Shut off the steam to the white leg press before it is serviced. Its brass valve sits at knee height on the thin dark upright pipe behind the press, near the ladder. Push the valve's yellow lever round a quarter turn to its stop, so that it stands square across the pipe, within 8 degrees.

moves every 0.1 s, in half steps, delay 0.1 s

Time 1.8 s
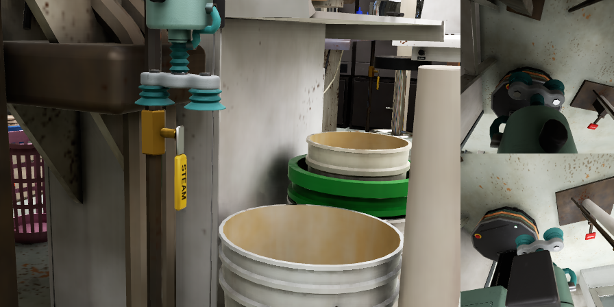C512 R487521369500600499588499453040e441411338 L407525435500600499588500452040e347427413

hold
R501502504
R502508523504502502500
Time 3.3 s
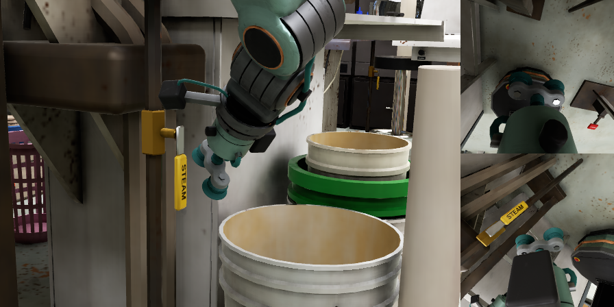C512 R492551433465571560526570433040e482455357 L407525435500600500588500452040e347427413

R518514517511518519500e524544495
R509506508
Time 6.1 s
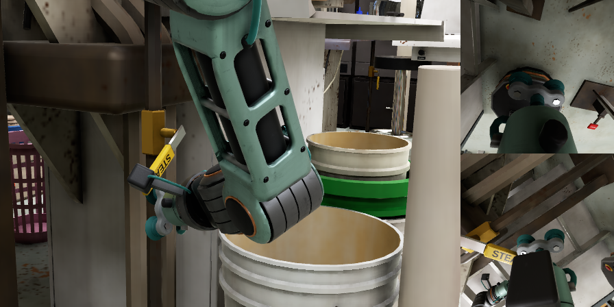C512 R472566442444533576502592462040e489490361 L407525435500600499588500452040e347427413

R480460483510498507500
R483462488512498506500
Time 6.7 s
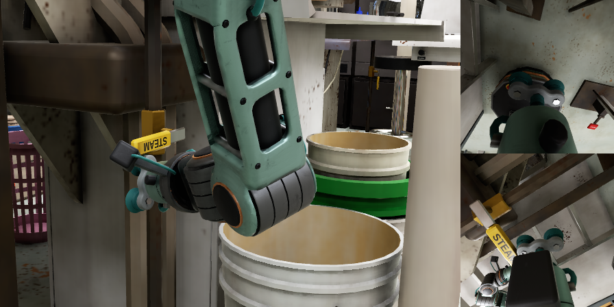C512 R468555438442522578495595470040e491484357 L407525435500600499588500452040e347427413

R496484498
hold
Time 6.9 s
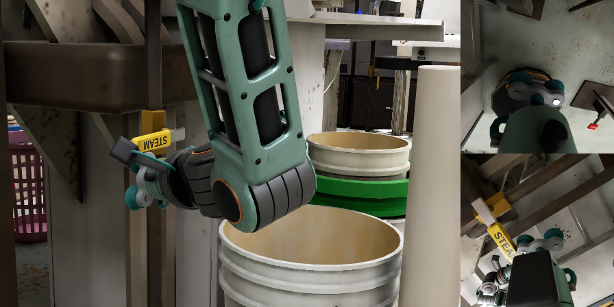C512 R468555438442522578495595469040e492483357 L407525435500600499588500452040e347427413

hold
hold
R498502501
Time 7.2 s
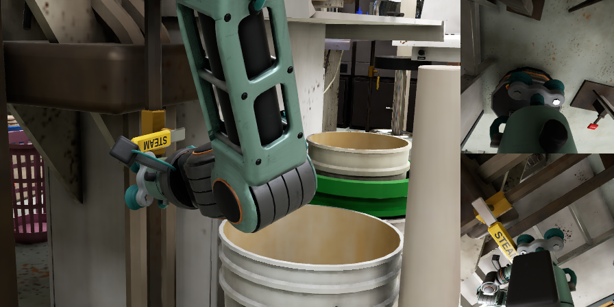C512 R468555438442522578495595470040e492483356 L407525435500600499588500452040e347427413

R503516500
R512522489500500497500e500518503
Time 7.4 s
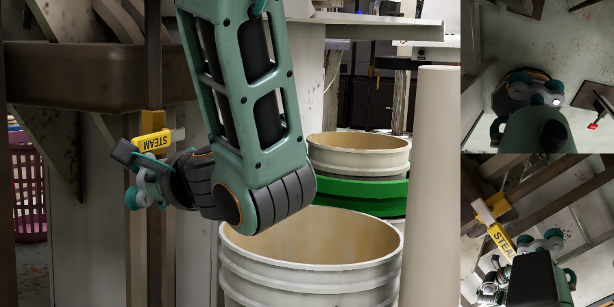C512 R468555438442521578495595470040e492484357 L407525435500600500588500452040e347427413

R518520474
R522510456
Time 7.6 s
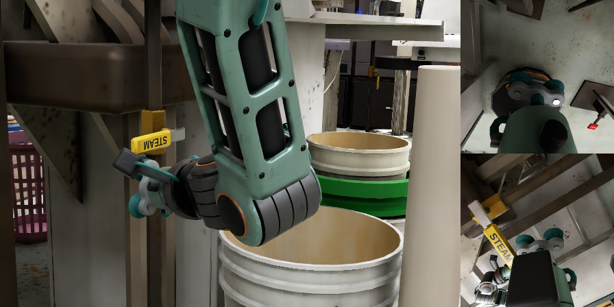C512 R469558436442522578496595470040e492486357 L407525435500600499588500452040e347427413

R522500439
R514496425e527478453
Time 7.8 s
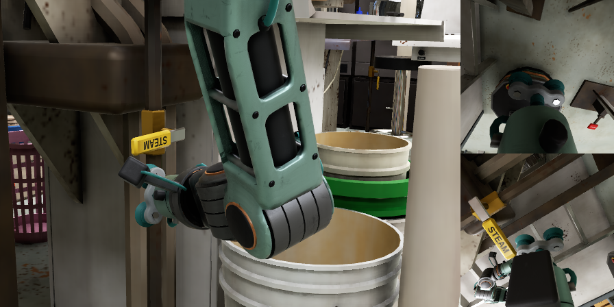C512 R472559430442522579496595470040e493486355 L407525435500600499588500452040e347427413

R504492418e532476442
R494492425e524480452
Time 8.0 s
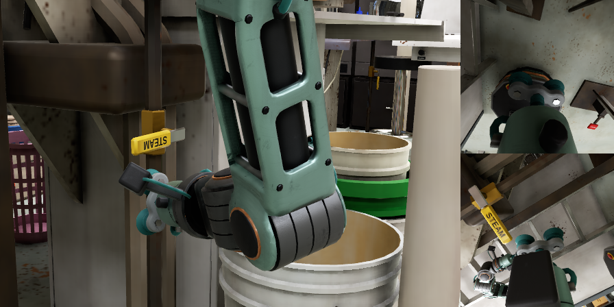C512 R473558422442522579496595470040e496484350 L407525435500600499588500452040e347427413

R490496440
R493498468
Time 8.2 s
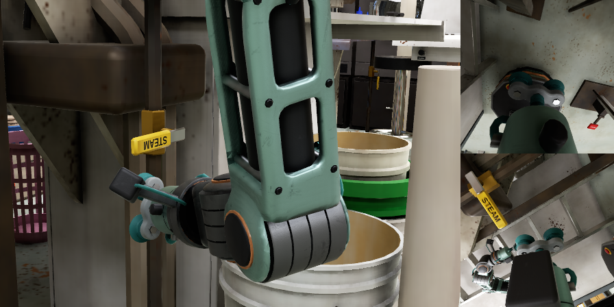C512 R472557414442522579496595470040e499481344 L407525435500600499588500452040e347427413

hold
hold
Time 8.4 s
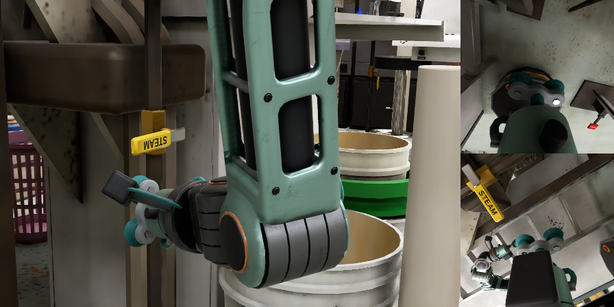C512 R471557411442522579496595470040e500480342 L407525435500600499588500452040e347427413

hold
hold
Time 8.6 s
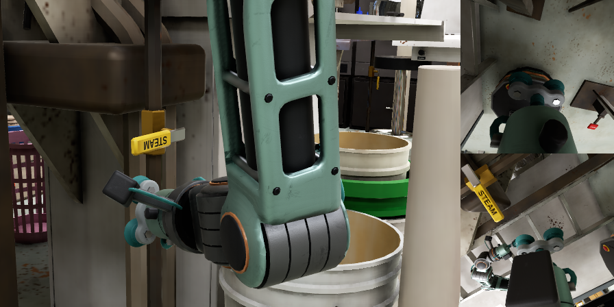C512 R472557411442522578496595470040e500480342 L407525435500600499588500452040e347427413

hold
hold
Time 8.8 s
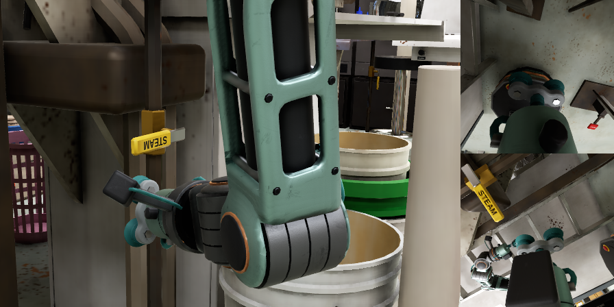C512 R471557411442522578496595470040e500480342 L407525435500600499588500452040e347427413

hold
hold
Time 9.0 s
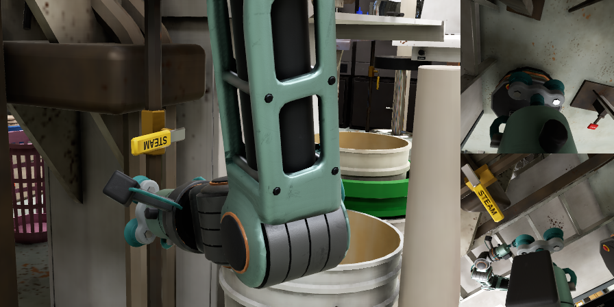C512 R471557411442522578496595470040e500480342 L407525435500600500588500452040e347427413

hold
hold
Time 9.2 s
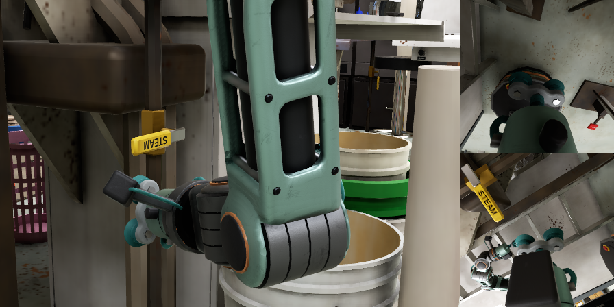C512 R471557411442522578496595470040e500480342 L407525435500600500588500452040e347427413

done
